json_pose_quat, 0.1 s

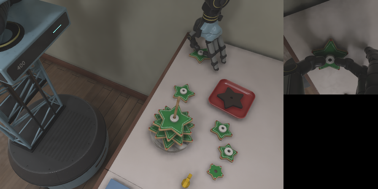R 701 431 21, 3 -2 -100, 91 -41 3, 21, tips 0 -25 157, 30 100 174, 0 19 160, -30 105 172. Camera 746 -380 759, -23 54 -81, 92 39 0
{"arm": {"position": [0.701, 0.431, 0.021], "rotation": [0.016, 0.841, 0.541, 0.008], "gripper": 0.021, "thumb": [0.000, -0.025, 0.157], "index": [0.030, 0.100, 0.174], "middle": [0.000, 0.019, 0.160], "ring": [-0.030, 0.105, 0.172]}}

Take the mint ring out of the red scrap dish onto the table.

{"arm": {"position": [0.701, 0.431, 0.019], "gripper": 0.023, "thumb": [0.000, -0.027, 0.157], "index": [0.030, 0.101, 0.174], "middle": [0.000, 0.020, 0.160], "ring": [-0.030, 0.107, 0.171]}}
